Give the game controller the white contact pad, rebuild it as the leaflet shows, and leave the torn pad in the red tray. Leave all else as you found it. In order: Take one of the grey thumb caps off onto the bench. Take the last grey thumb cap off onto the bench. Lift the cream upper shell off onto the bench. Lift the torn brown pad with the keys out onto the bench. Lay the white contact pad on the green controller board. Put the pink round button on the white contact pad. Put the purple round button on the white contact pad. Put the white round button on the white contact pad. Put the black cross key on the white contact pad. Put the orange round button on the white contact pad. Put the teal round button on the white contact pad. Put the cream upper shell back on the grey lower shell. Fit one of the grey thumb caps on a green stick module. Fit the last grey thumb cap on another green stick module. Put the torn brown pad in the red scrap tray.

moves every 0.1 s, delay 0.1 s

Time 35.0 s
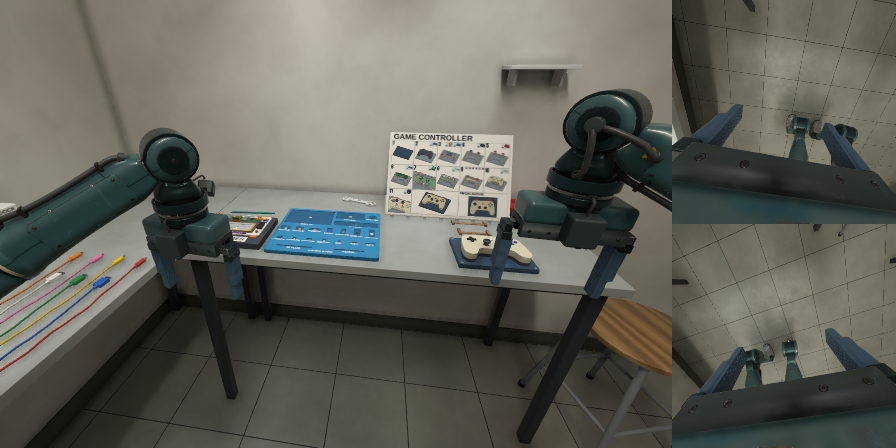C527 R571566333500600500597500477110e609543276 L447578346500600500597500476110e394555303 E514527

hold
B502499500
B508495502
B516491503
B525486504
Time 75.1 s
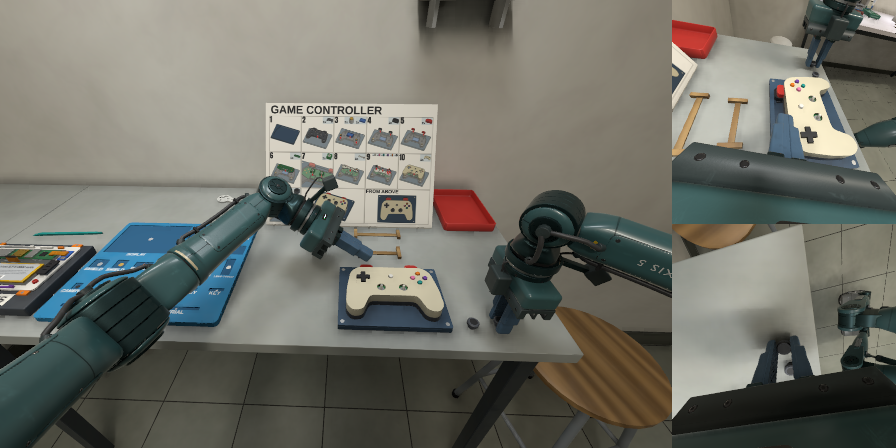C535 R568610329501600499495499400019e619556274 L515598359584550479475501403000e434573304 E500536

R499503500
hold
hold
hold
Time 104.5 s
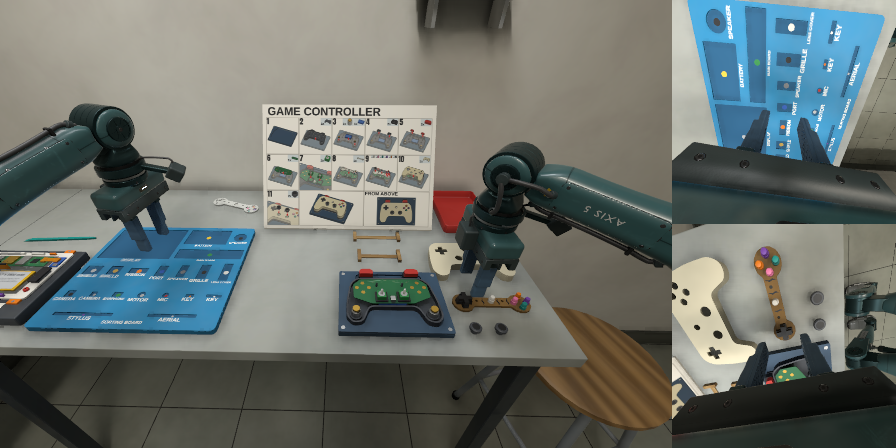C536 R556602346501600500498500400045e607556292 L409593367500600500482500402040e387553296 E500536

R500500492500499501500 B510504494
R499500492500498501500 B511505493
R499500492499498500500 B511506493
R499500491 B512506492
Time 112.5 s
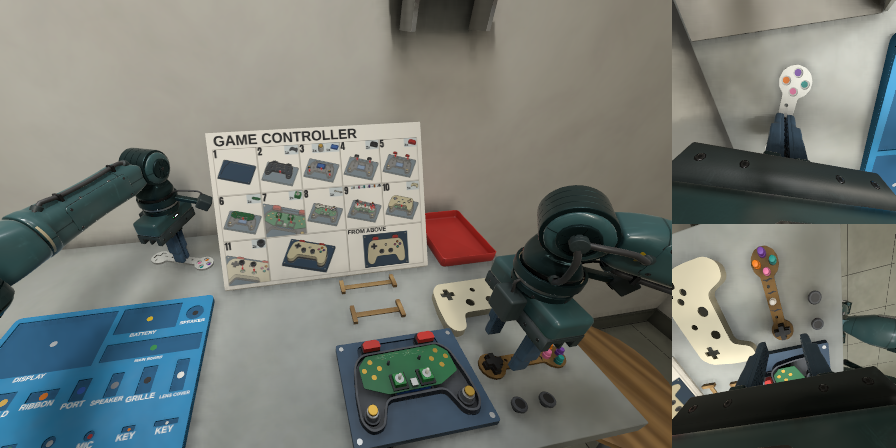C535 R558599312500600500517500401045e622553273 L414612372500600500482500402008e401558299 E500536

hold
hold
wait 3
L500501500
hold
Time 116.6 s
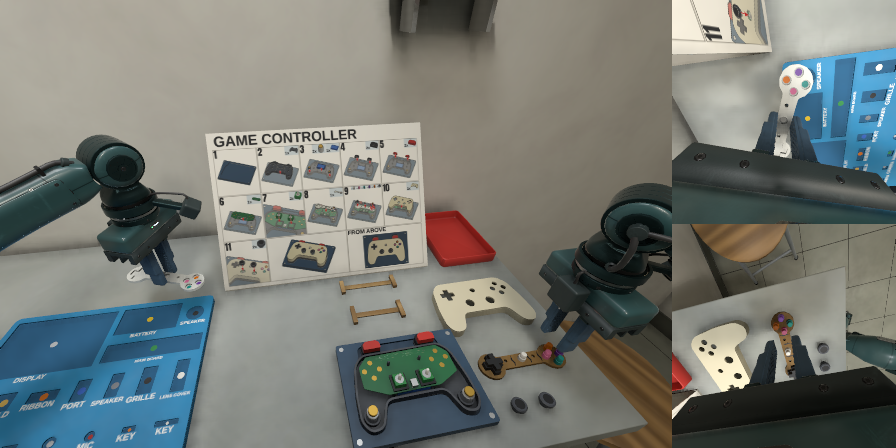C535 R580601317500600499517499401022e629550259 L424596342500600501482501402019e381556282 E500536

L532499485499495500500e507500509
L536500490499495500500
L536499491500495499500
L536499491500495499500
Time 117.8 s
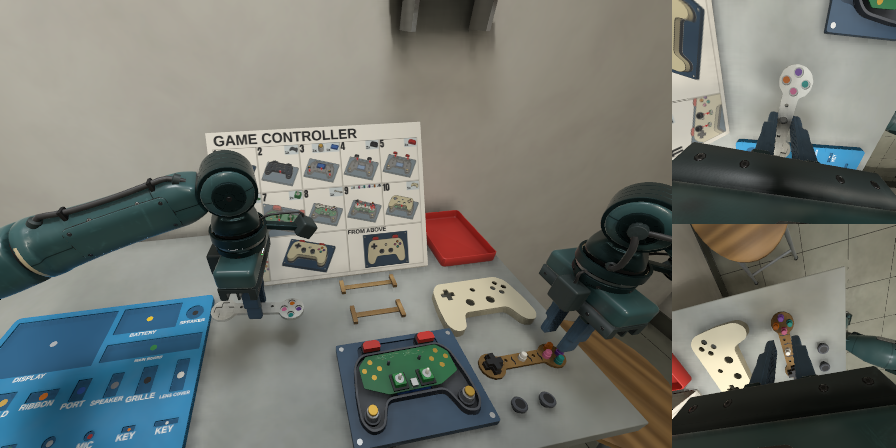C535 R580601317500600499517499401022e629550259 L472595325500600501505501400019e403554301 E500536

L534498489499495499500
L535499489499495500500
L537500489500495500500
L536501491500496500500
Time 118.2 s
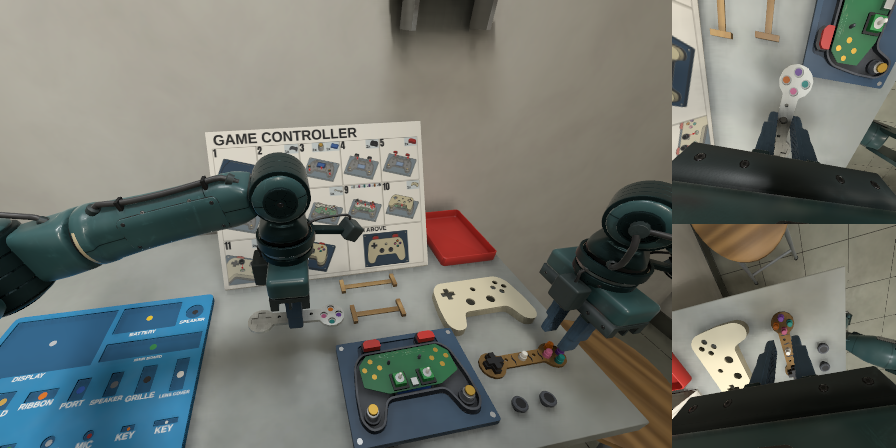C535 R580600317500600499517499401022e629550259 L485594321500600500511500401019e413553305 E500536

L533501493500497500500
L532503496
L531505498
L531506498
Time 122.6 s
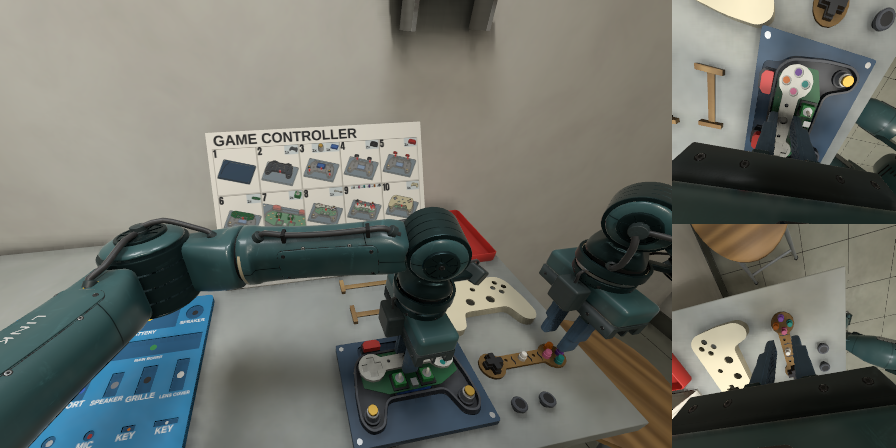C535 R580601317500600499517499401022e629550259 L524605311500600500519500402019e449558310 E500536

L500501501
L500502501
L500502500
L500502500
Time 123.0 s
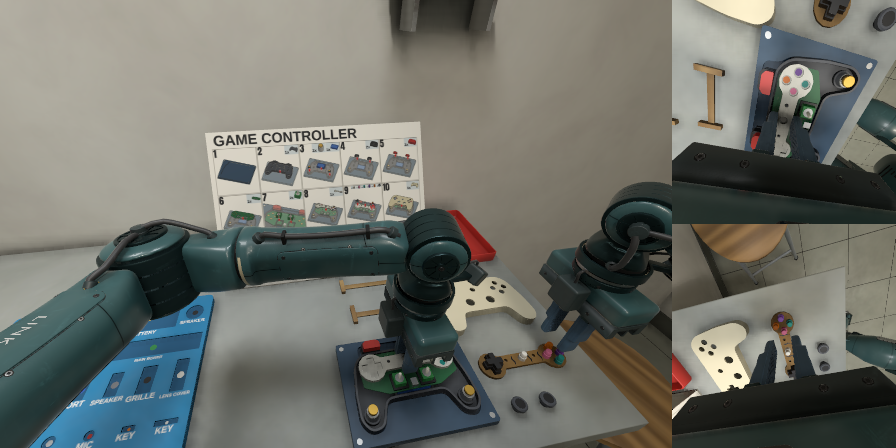C535 R580601317500600499517499401022e629550259 L524606311500600500519500402019e449558310 E500536

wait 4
L500502500500500500514
L500502500500500500505
hold
hold
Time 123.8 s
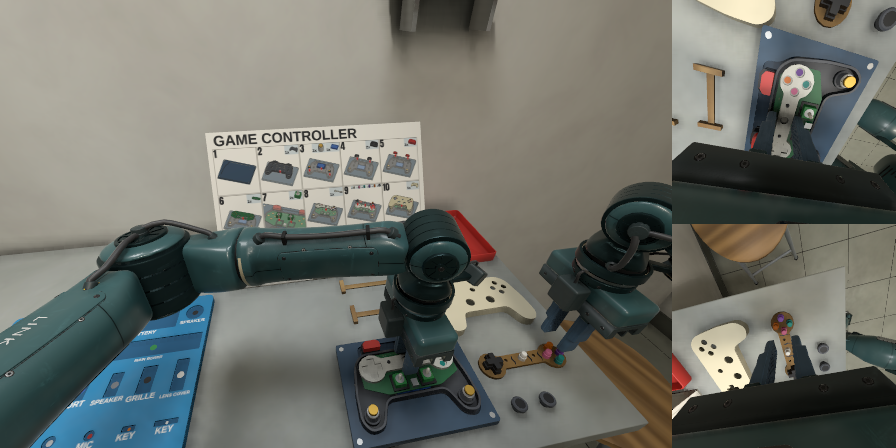C535 R580601317500600499517499401022e629550259 L524606311500600500519500402025e449558310 E500536

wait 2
L501500500
L501498499
L501497500
L500496501500500500496
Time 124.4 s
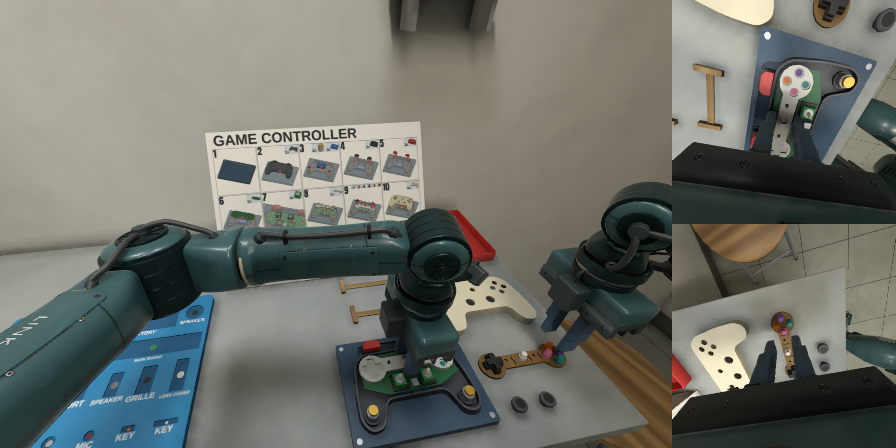C535 R580601317500600499517499401022e628550259 L524605311500600500519500402024e449558309 E500536

L500497501
L501498500501500500496
L501499499501500500496
L500500499500500500496
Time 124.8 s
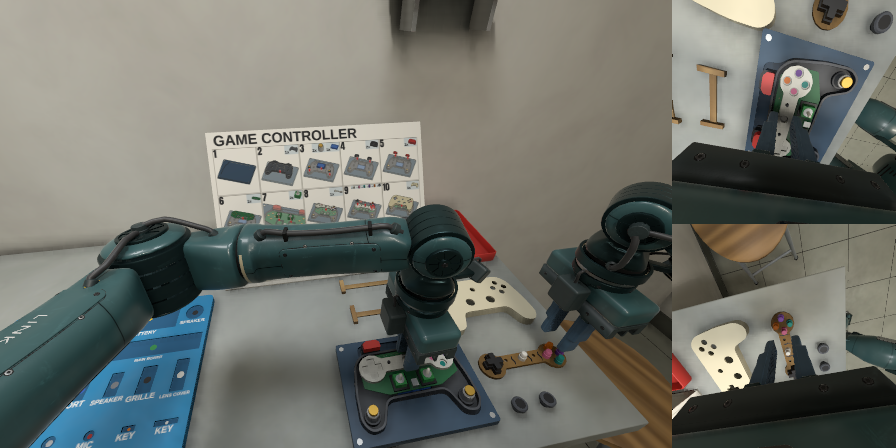C535 R580600317500600499517499401022e629550259 L524604311500600501519501402016e449558310 E500536

L500501500500500500496
L500502500500500500496
L500503500500500500497
L500503500
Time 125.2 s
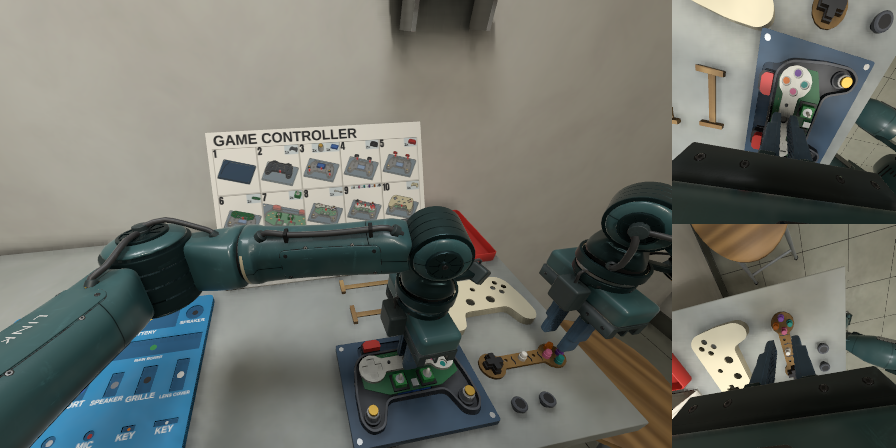C535 R580601317500600499517499401022e629550259 L524605311500600501519501402008e449558310 E500536

L500503500
L500503500
hold
L500504499
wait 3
L500501499499500500504
L500497499499500500509
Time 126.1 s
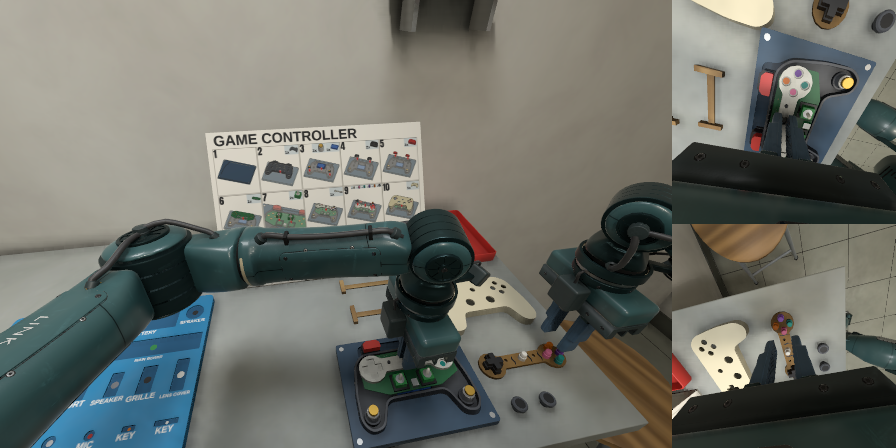C535 R580601317500600499517499401022e629550259 L525605311500600501519501402008e449558310 E500536

L499491499
L499487500500500499509
L497487500501500497500
L495488499501501495514
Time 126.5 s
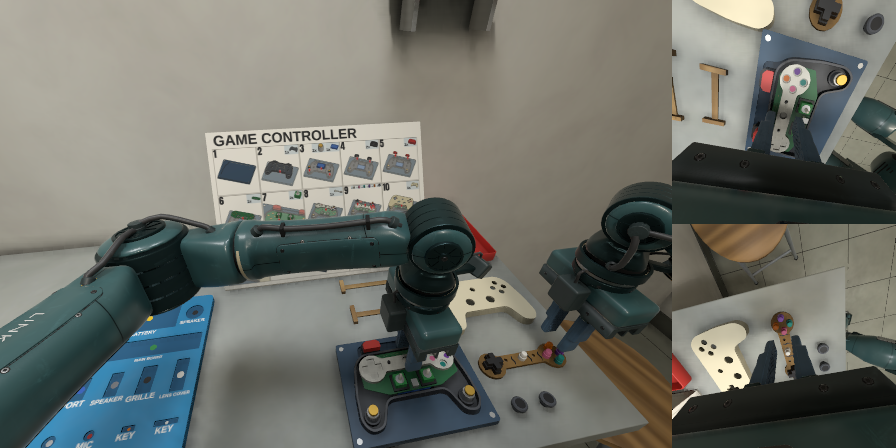C535 R580600317500600499517499401022e629550259 L524601311501600500519500402026e449557310 E500536

L490488499502501492500
L485488498502501489519
L483487498502501487500
L484488498502501486516
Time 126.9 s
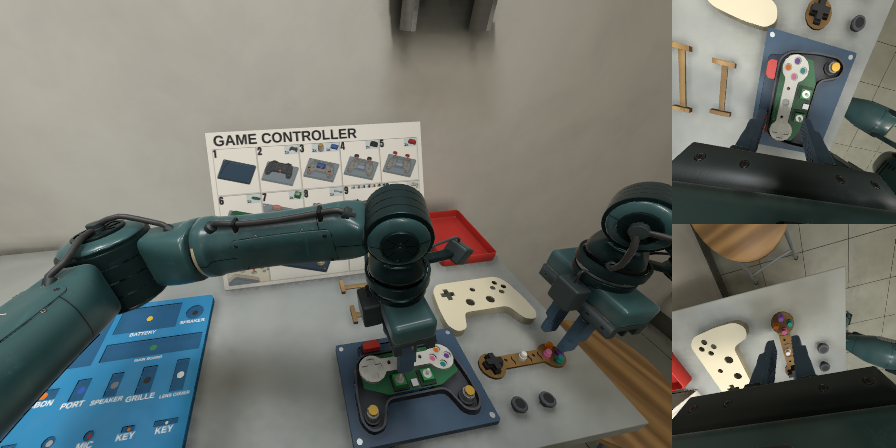C535 R580601317500600499517499401022e628550259 L519596310515599503518500402052e439557310 E500536

L486492497502501487500
L487496497502501487509
L487500497502500487500
L487503498502500487507
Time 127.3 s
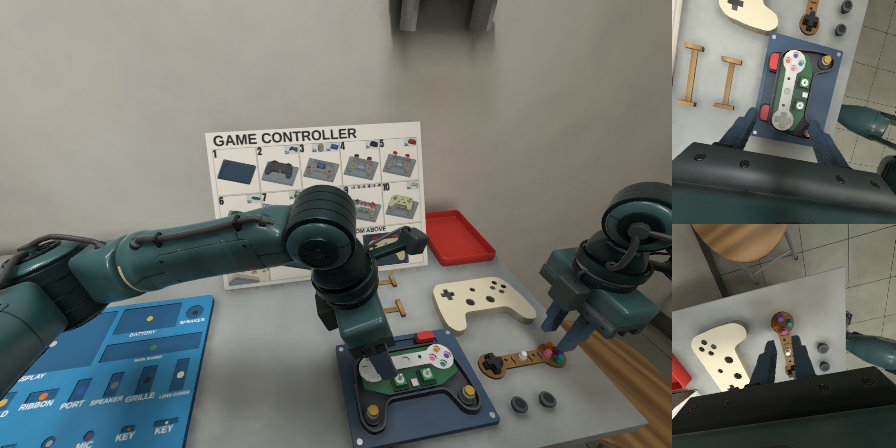C535 R580601317500600499517499401022e629550259 L512593308538592507517501401071e419563305 E500536

L488505498502500487500
L488505498502500486506
L488504499502500486500
L488503498502500487507
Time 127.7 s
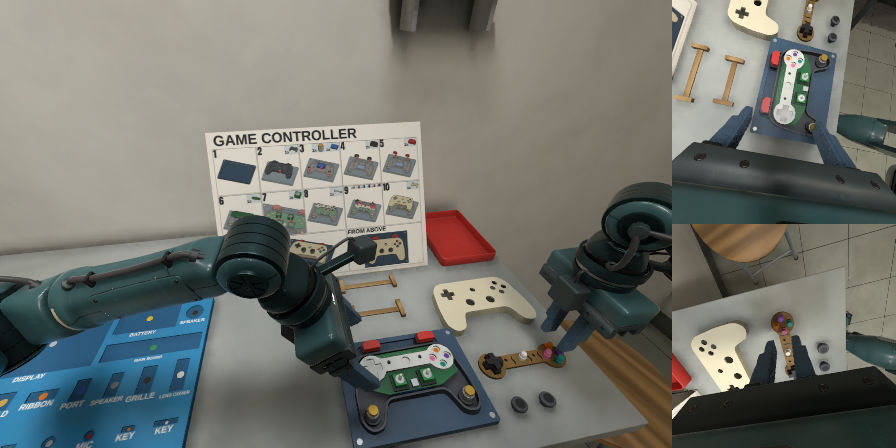C535 R580601317500600499517499401022e629550259 L507594308554584510517500401084e407569299 E500536

L488504498503500487500
L487505498503500487507
L486506498502500486500
L486505498502501486507
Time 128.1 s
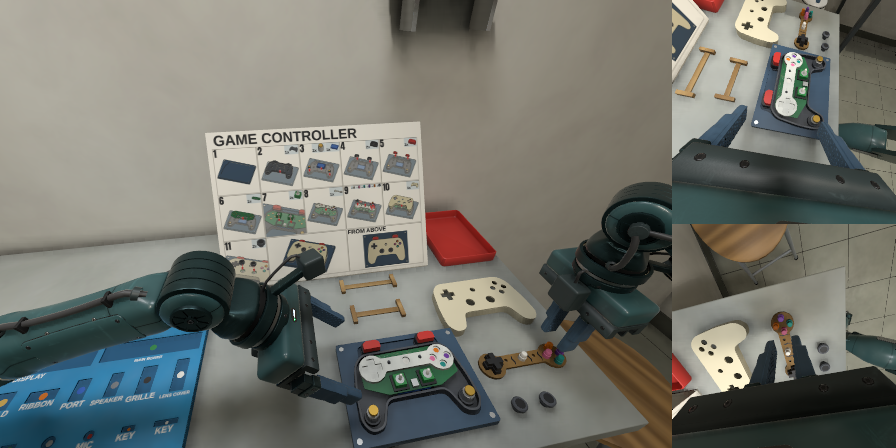C535 R580601317500600499517499401022e629550259 L501596307570571513517501401099e393575286 E500536

L486504498502501487500
L488503498502500487504
L490503498501500489500
L491502499501500491500
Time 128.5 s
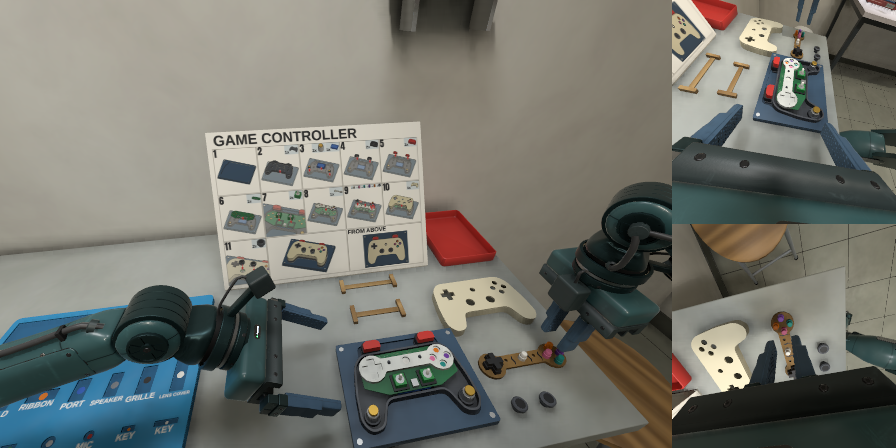C535 R580601317500600499517499401022e629550259 L496598306582555514516501401110e382576272 E500536

hold
L498501500
hold
hold
R499503500500500500503
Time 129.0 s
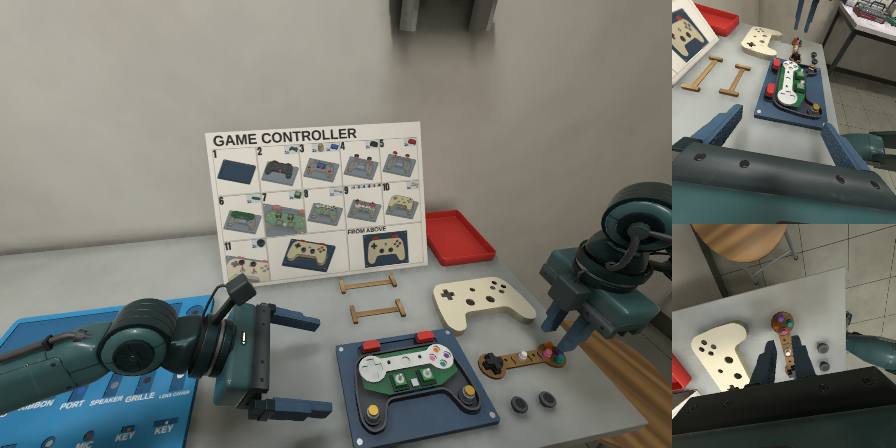C535 R580601317500600499517499401022e629550259 L494598306585550514516501401110e378575267 E500536

R499507500500500500496
R499511499500500500496
R499512498
R499510499
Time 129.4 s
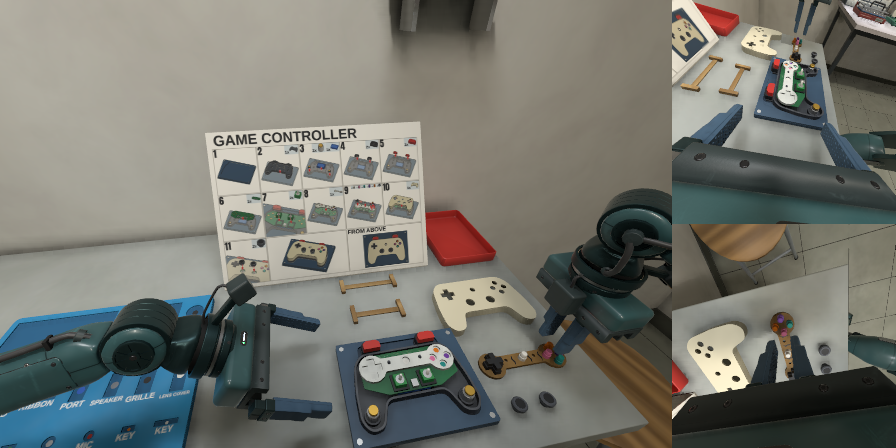C535 R580603317500600499517499401020e628550259 L494598306585550514516500401110e378575267 E500536

R500507500
R500505500
R500504500
R500502500500500500503
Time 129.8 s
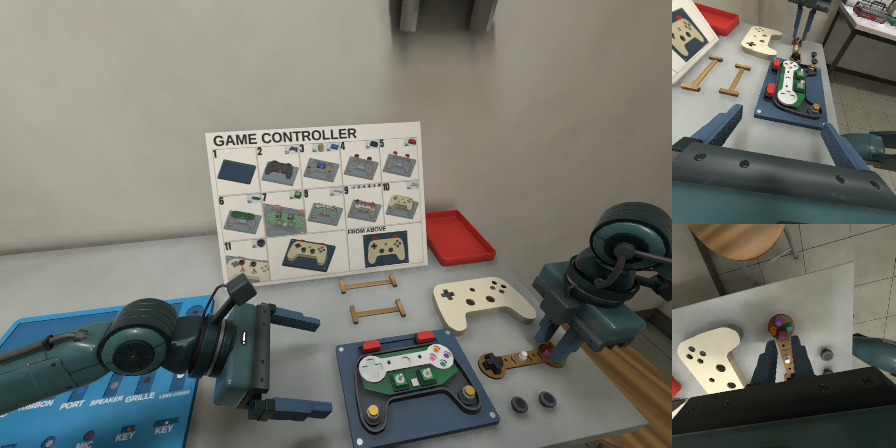C535 R580607316500600499517499401020e628551259 L494598306585550514516500401110e378575267 E500536

hold
R500500500500500500495
hold
hold
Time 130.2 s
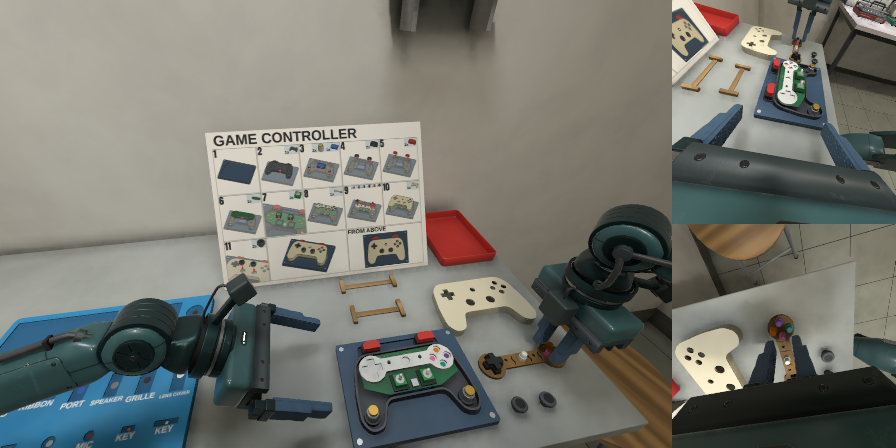C535 R580607316500600499517499401018e628551259 L494598306585550514516500401110e378575267 E500536

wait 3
R500501500
R500502500500500500503
R499503500
R499503501500500500497
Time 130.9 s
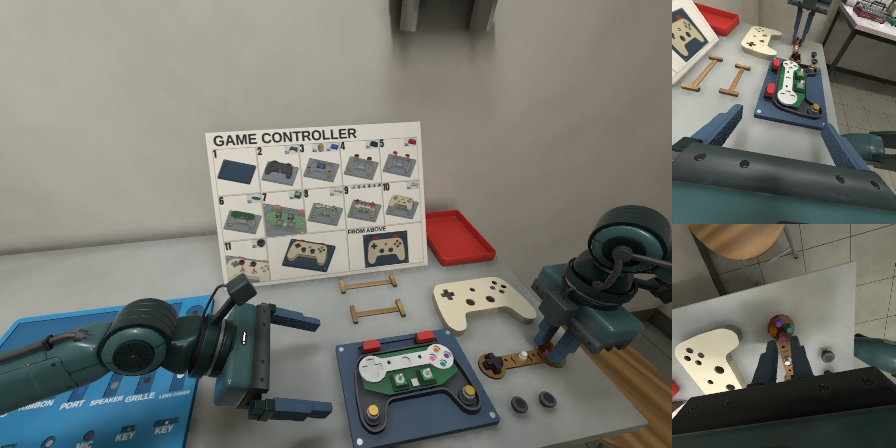C535 R580608316500600499517499401020e628551259 L494598306585550514516500401110e378575267 E500536

R500503500
R500503500
R500502500
R500502500
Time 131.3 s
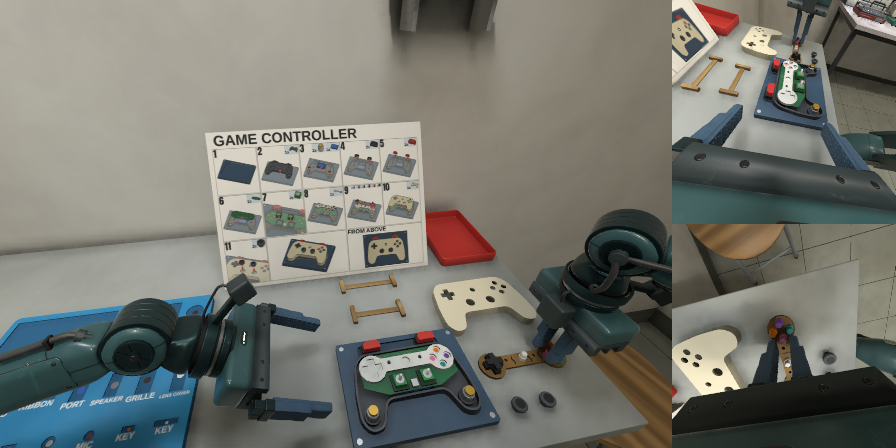C535 R580609317500600499517499401017e628552259 L494598306585550514516500401110e378575267 E500536

hold
hold
hold
R500500500500500500497
hold
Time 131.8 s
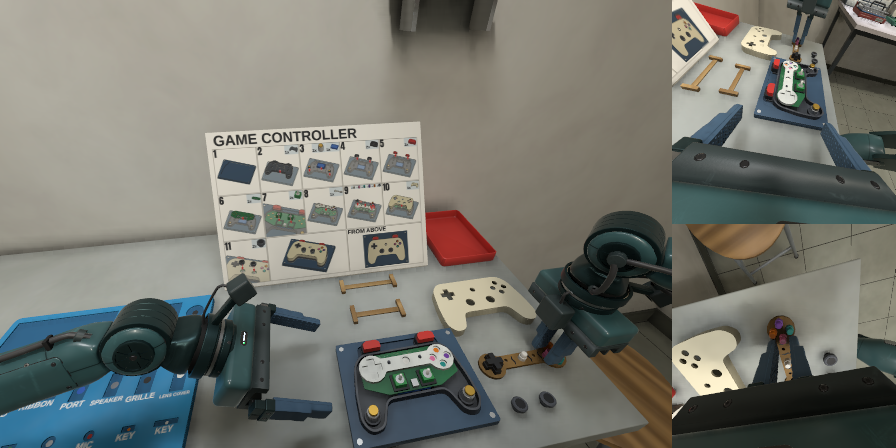C535 R580610317500600499517499401017e628552259 L494598306585550514516500401110e378575267 E500536

R500500500500500500497
R500500500500500500497
R500500500500500500497
hold
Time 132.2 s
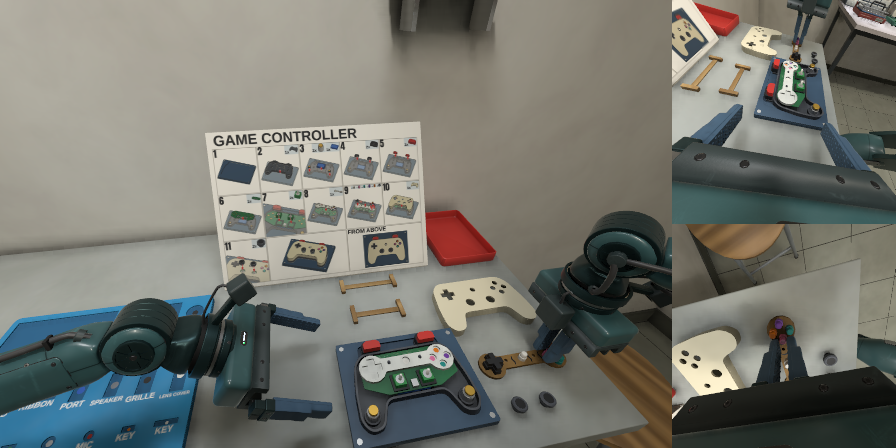C535 R580610317500600499517499401009e628552259 L494598306585550514516500401110e378575267 E500536

R500500500500500500497
hold
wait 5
R500499500
R500498500
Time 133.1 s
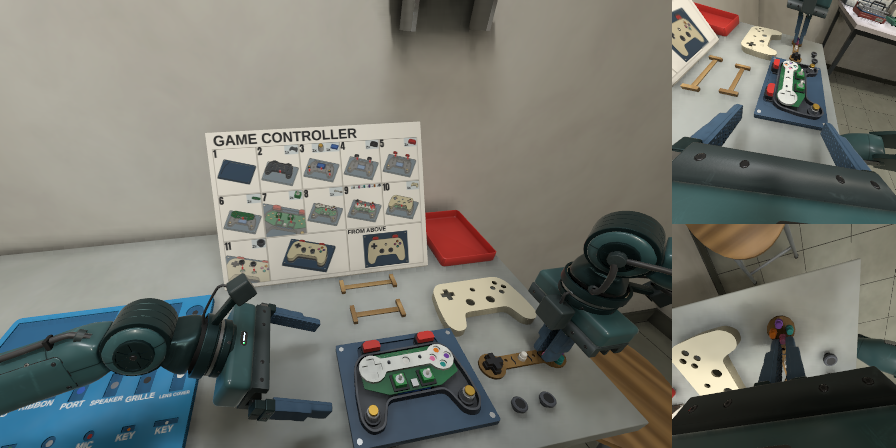C535 R580610317500600499517499401007e628552259 L494598306585550514516500401110e378575267 E500536

R500497500
hold
R500498500
hold
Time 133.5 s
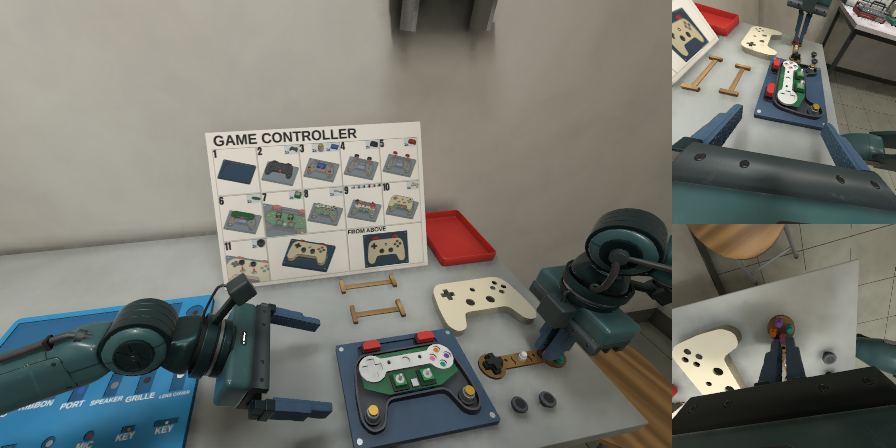C535 R580609317500600499517499401007e628552259 L494598306585550514516500401110e378575267 E500536

hold
hold
R501497500
R501493499
R499489499
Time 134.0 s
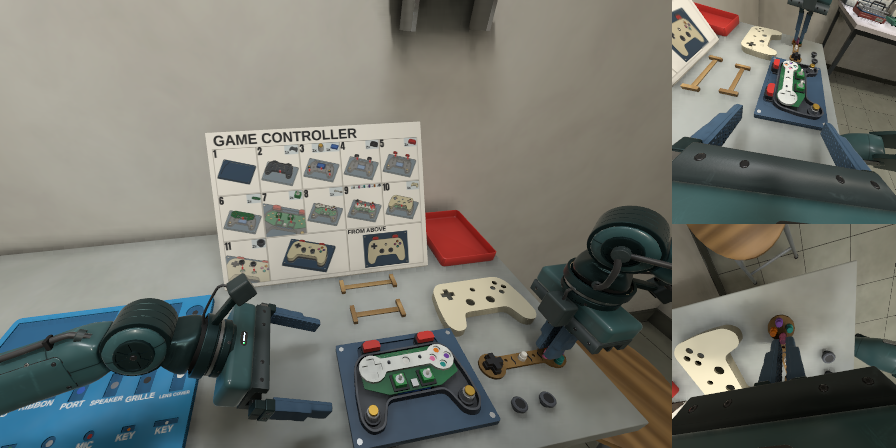C535 R580607316500600499517499401007e628552259 L494598306585550514516500401110e378575267 E500536

R495486500
R486484500
R478483499
R472487498
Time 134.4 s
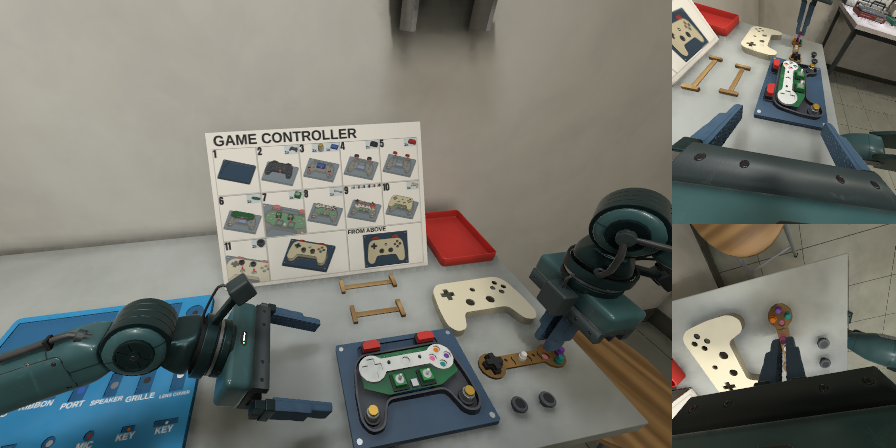C535 R576601316500600499517499401007e628551261 L494598306585550514516500401110e378575267 E500536

R467492498e490501523
R464496497500499500500
R462498495
R462498495
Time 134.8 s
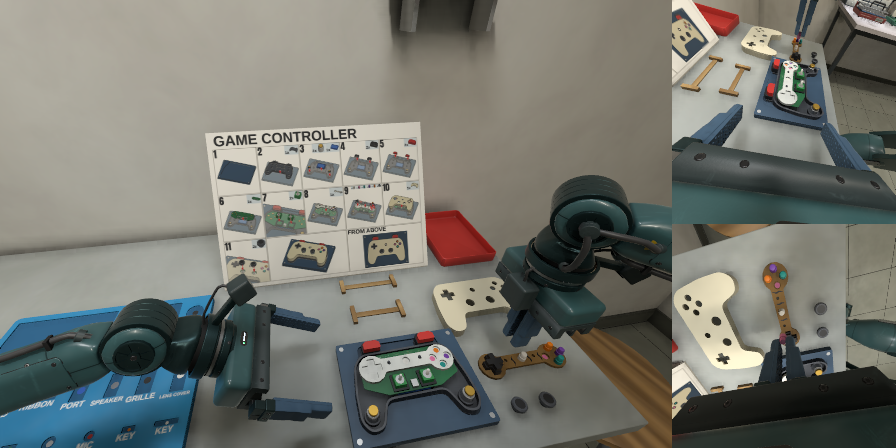C535 R559598315501600499518499402007e621553274 L494599306585550514516500401110e378575267 E500536

R463498496
R463498496
R463499496
R468502497
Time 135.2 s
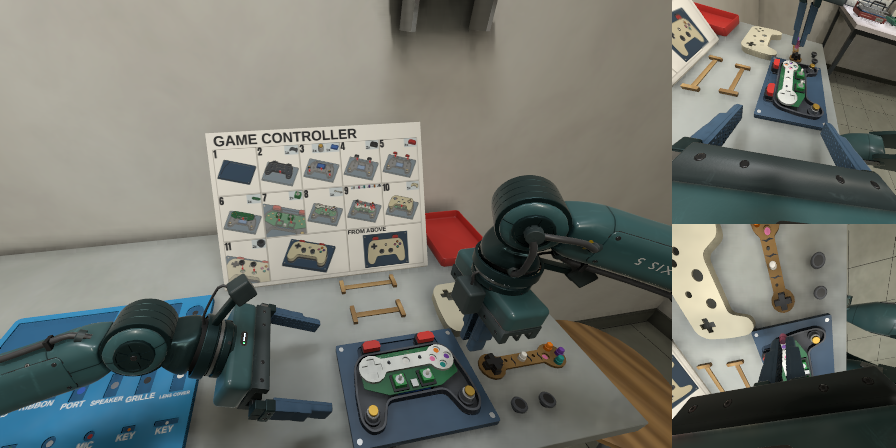C535 R544597313500600499518499402007e614555284 L494599306585550514516500401110e378575267 E500536

R475505498
R483506499
R489507499
R495508499
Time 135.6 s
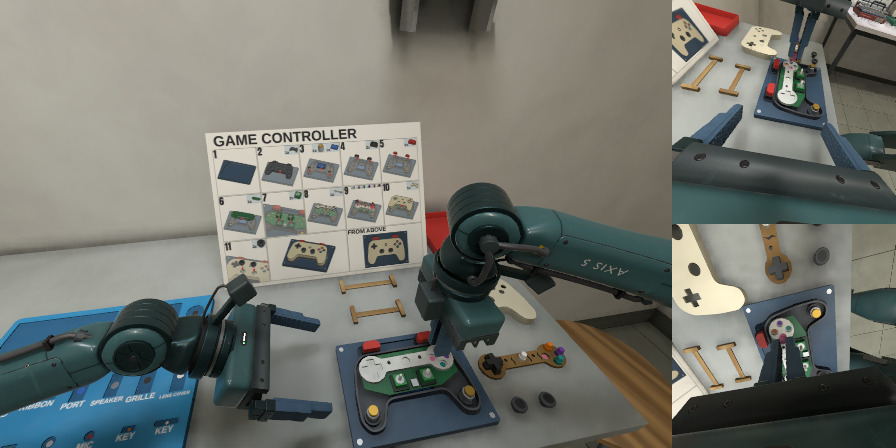C535 R534599312501600499518499402007e606557292 L494599306585550514516500401110e378575267 E500536

R499508500
R500506500
R500505500
hold
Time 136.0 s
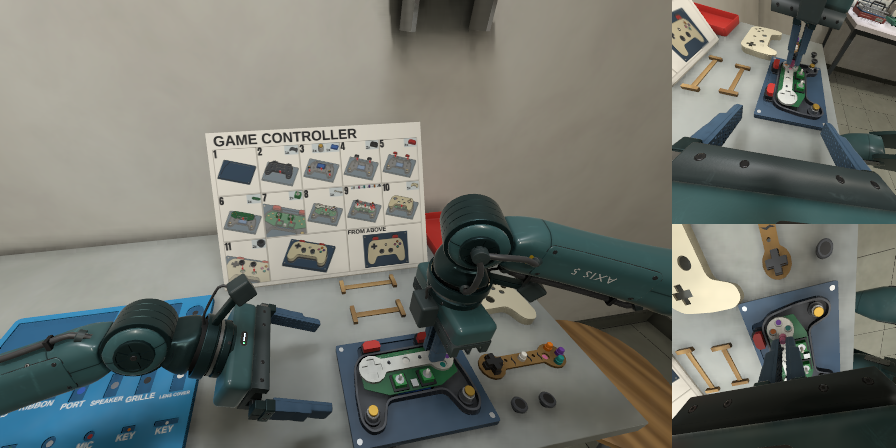C535 R533602312500600499518499402007e605559292 L494599306585550514516500401110e378575267 E500536

hold
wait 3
R500500501
R499501502
hold
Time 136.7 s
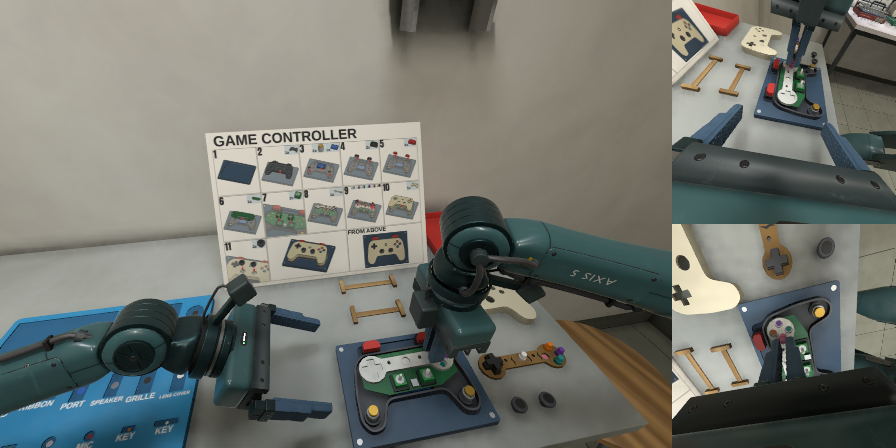C535 R533603312500600499518499402007e605559292 L494599306585550514516500401110e378575267 E500536

R499500501500499500500
hold
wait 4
R500501499
hold
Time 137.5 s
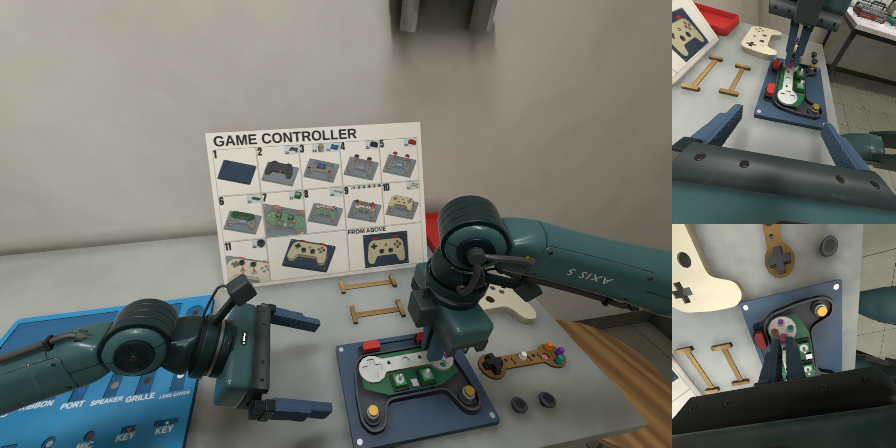C535 R533603313500600499518499402007e604559292 L494599306585550514516500401110e378575267 E500536

R499501499
R499501499
hold
hold
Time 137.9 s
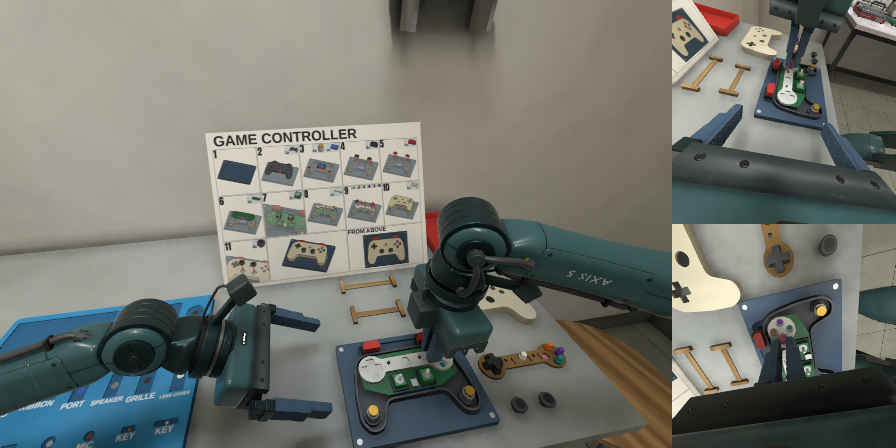C535 R533603312500600500518500402007e604559292 L494599306585550514516500401110e378575267 E500536

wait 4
R500502500
R500503500
R499504500
R499505500
R500505500
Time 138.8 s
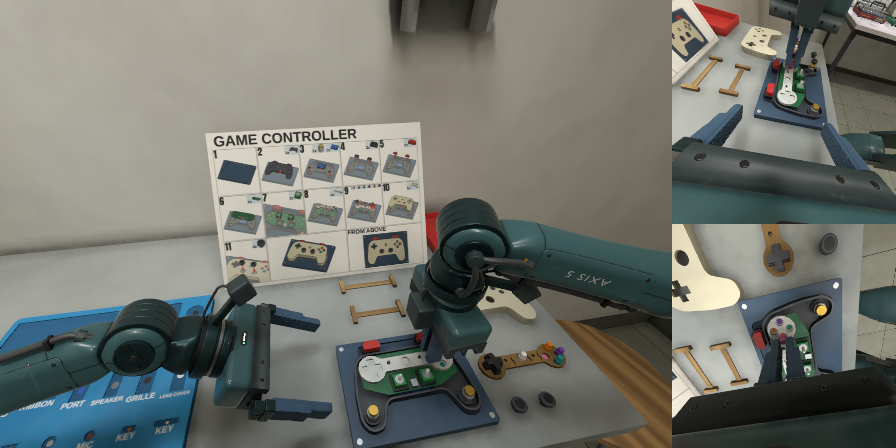C535 R532603312500600500519500402007e604559292 L494599306585550514516501401110e378575267 E500536

R501505500
hold
R501504500
hold
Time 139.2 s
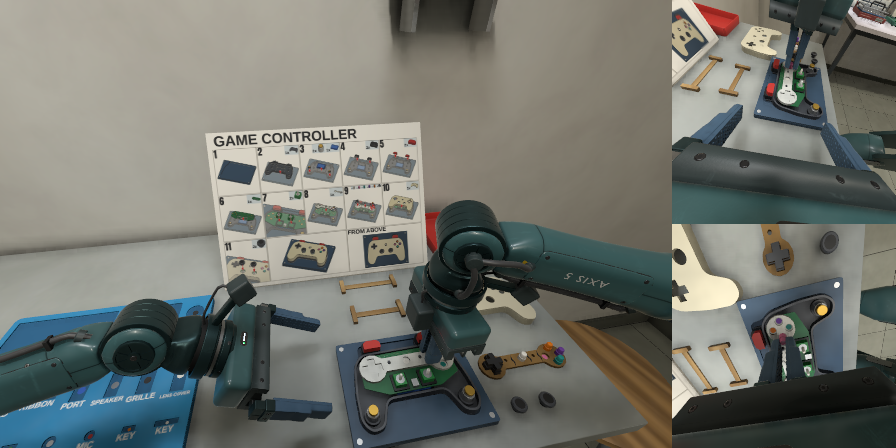C535 R532604312500600500518500402007e604560292 L494599306585550514516501401110e378575267 E500536

hold
hold
hold
R501504500500500500510
hold
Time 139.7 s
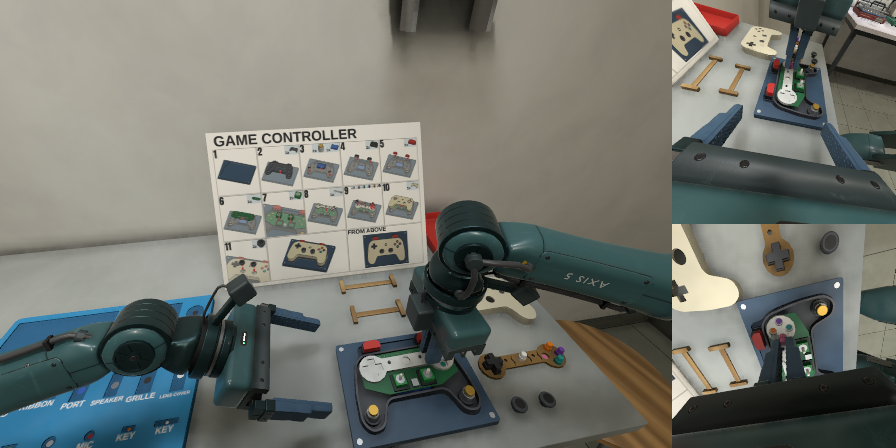C535 R532604312500600500518500402007e604560292 L494599306585550514516500401110e378575267 E500536

hold
hold
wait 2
R500498500
R500495500
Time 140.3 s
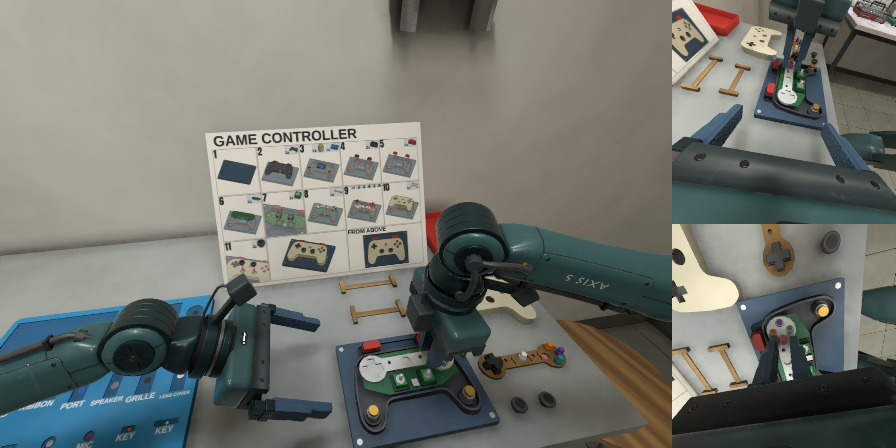C535 R533604312500600500519500402017e604560292 L494599306585550514516500401110e378575267 E500536

R499491500
R501488500
R511486501
R523487502
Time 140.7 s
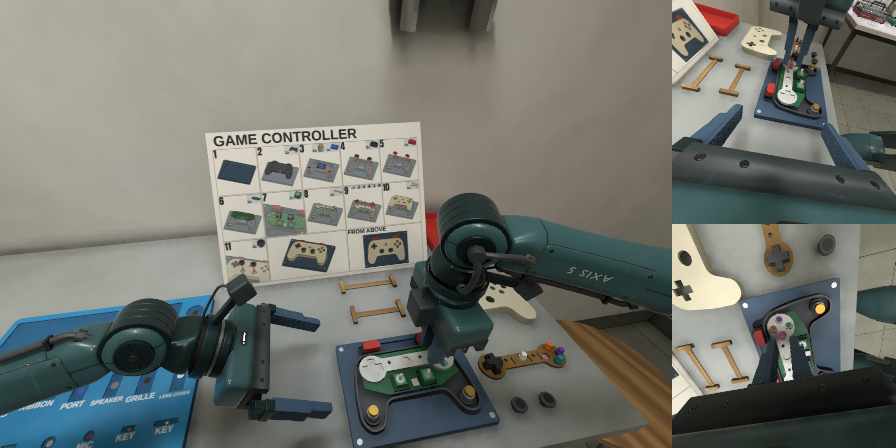C535 R533601312500600500519500402017e604558293 L494599306585550514516500401110e378575267 E500536

R535493504
R544499505500501500500
R548503504
R548504504
